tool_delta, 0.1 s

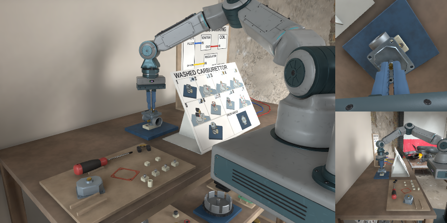R -67 298 1043, 0 100 0, -98 0 -22, 6. Base. Camera 407, 0 30 96, 100 0 0

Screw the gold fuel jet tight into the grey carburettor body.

R500500500499500524494 B500500500
